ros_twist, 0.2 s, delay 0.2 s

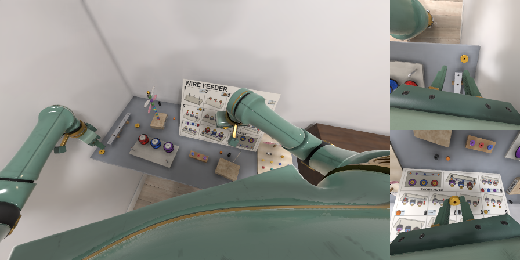R 366 -220 192, 33 -8 -94, 20 98 -1, 24. L 477 349 92, 0 0 -100, 64 77 0, 38. Base. Head -15 58. Camera 107 -18 641, 51 -14 -85, -26 -97 0

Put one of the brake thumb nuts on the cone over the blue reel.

right_twist: {linear: {x: 0.041, y: 0.235, z: 0.002}, angular: {x: 0.01, y: 0.03, z: -0.13}}
right_gripper: {position: 0.000}
left_twist: {linear: {x: 0.000, y: 0.000, z: 0.000}, angular: {x: 0.00, y: 0.00, z: 0.00}}
left_gripper: {position: 0.038}
cmd_vel: {linear: {x: 0.000, y: 0.000}, angular: {z: 0.00}}
head: {pan: 0.00, tilt: 0.00}
